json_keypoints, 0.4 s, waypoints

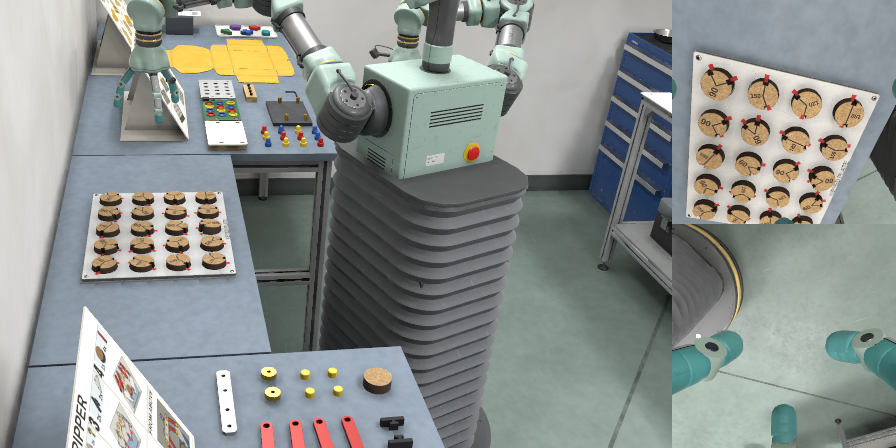R 432 -238 179, 0 0 -100, 27 -96 0, 59, tips 0 -38 147, 33 19 147, -33 19 146. L 452 494 239, 0 0 -100, 38 -92 0, 142, tips 0 80 147, 69 -40 147, -68 -40 147. Base. Camera -1297 1136 932, 73 -50 -47, -53 -84 8
{"right": {"points": [431.6, -237.7, 299.0, 421.0, -199.4, 179.1, 442.4, -275.7, 179.0], "thumb": [0.0, -37.5, 146.8], "index": [32.6, 19.2, 146.5], "middle": [-32.5, 18.7, 146.4]}, "left": {"points": [451.4, 493.9, 358.6, 482.9, 419.2, 238.6, 420.7, 568.9, 238.7], "thumb": [0.0, 79.6, 147.0], "index": [68.7, -39.6, 147.2], "middle": [-68.4, -39.5, 147.2]}, "base": [0.0, 0.0, 0.000]}

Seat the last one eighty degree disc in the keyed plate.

{"right": {"points": [431.5, -237.7, 298.9, 420.9, -199.4, 178.9, 442.3, -275.8, 178.9], "thumb": [0.0, -37.5, 146.9], "index": [31.9, 18.6, 146.5], "middle": [-31.8, 18.5, 146.4]}, "left": {"points": [412.5, 486.3, 328.8, 438.8, 424.5, 208.8, 387.1, 548.5, 208.8], "thumb": [0.0, 65.8, 146.6], "index": [54.3, -31.5, 146.6], "middle": [-54.1, -31.4, 146.7]}}
